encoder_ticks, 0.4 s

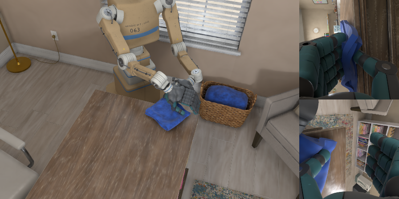R joints 66 10 50 38 -69 -34, 840 -34 857, 51 51 -69, 48 50 72, 87, tips 0 -58 181, 43 54 184, 14 54 184, -14 54 184, -43 54 184. L joints 38 4 66 82 -62 -76, 689 -64 803, 34 -93 -14, -5 13 -99, 10, tips 0 20 180, 43 -16 184, 14 -16 184, -14 -16 184, -43 -16 184. Torso joints 366. Camera 1728 -751 2145, -61 31 -73, 45 89 0
2799,2162,2615,2486,1263,1666,87,0,-58,181,43,54,184,14,54,184,-14,54,184,-43,54,184,2485,2088,2801,2981,1340,1178,10,0,20,180,43,-16,184,14,-16,184,-14,-16,184,-43,-16,184,366

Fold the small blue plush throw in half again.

2796,2161,2615,2487,1267,1664,91,0,-61,180,43,55,184,14,55,184,-14,55,184,-43,55,184,2475,2085,2817,2975,1337,1185,8,0,19,180,43,-15,183,14,-15,183,-14,-15,183,-43,-15,183,366
